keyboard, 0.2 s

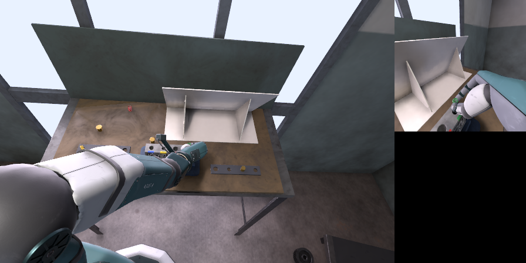R 32 641 406, -20 74 64, 96 0 29, 1, tips 15 35 124, 16 57 125, 7 45 63. Base. Camera 1638, 7 80 59, 100 -9 0

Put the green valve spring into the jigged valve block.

> a1 f2 x1
